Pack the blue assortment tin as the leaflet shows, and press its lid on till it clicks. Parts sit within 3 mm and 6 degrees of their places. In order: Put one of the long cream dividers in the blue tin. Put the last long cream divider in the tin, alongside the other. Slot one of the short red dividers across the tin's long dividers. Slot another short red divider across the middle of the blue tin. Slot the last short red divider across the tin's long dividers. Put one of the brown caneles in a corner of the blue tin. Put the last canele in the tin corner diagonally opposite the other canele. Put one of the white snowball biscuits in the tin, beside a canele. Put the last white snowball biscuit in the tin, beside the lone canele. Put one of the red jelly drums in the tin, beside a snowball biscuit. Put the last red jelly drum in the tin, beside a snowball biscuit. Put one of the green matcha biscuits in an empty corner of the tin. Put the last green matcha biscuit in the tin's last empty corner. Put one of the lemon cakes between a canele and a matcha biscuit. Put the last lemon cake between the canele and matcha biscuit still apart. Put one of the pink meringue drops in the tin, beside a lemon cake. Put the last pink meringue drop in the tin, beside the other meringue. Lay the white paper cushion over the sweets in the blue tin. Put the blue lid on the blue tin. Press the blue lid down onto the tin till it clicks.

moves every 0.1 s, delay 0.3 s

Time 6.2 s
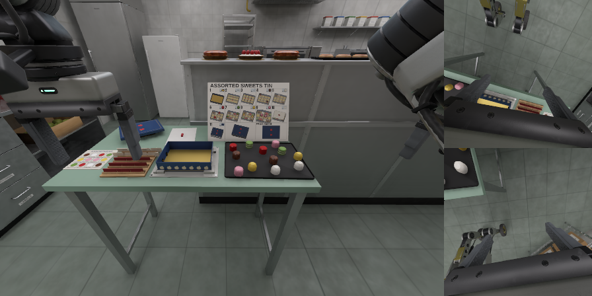C533 R617551327500600500599500511110e550494300 L444537304500600500401500489110e387515274

hold
B501500503
B503500512
B507500524
R499500501 B511500536
B514501547
R499500501 L499500500 B516501557
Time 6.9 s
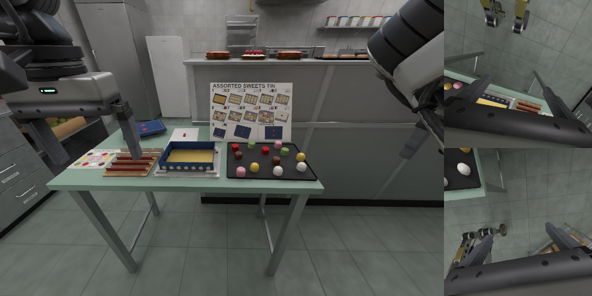C533 R617551327500600500599500511110e551494300 L444537304500600500401500489110e387515274

R498499501 B518501565
B520501570
B521502574
L499501500 B521502577
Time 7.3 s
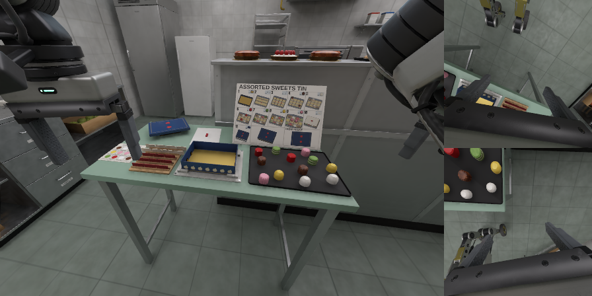C533 R617551327500600500599500511110e552494298 L443537304500600500401500489110e388515275

B522502578
R500500500 B522501576
B520501572
B518501567
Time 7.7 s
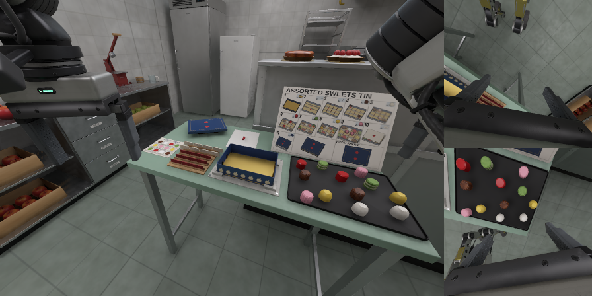C533 R616551328500600500599500511110e552494297 L443537304500600500401500489110e388515275

L500499499 B517501560
B515501551
R501500499 B511501540
L501500500 B508500529
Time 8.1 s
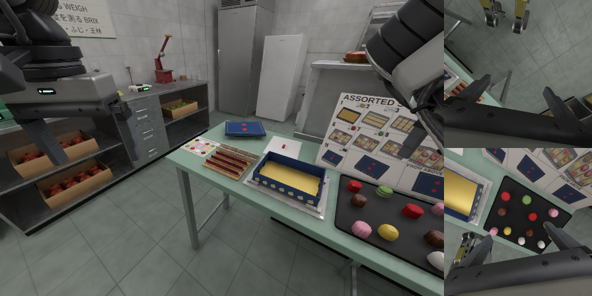C533 R616551328500600500599500511110e552494298 L443537304500600500401500489110e388515275

B505500517
R502501499 L502500500
hold
hold
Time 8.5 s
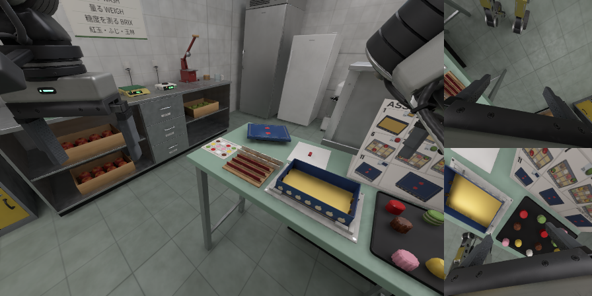C533 R617551327500600500599500511110e551494300 L443537304500600500401500489110e387515274

hold
hold
B501500499
B503500492
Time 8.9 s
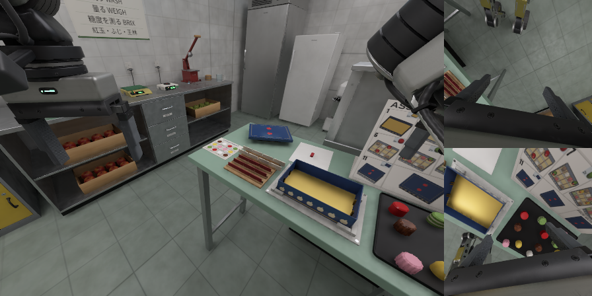C533 R617551327500600500599500511110e550494300 L444537304500600500401500489110e387515274

B507500480
R501501500 B512500467
L501500501 B517499456
R501500500 B520499446
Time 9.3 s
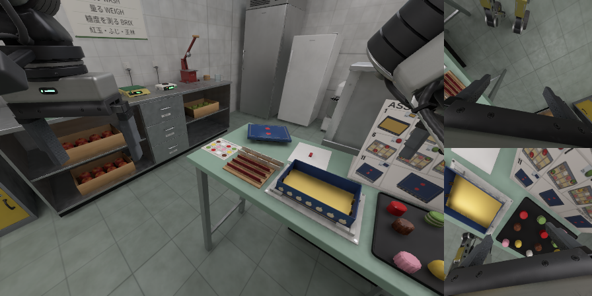C533 R617551327500600500599500511110e550494301 L444537304500600500401500489110e386515273

R501500500 L501500501 B523499437
R501500499 B526498431
B528498426
B528498424
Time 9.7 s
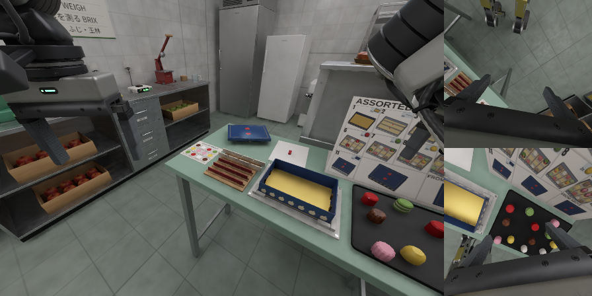C533 R617551327500600500599500511110e548494300 L444537304500600500401500489110e386515270

L501500500 B528498423
R500500499 B528498425
B527498428
B524498435
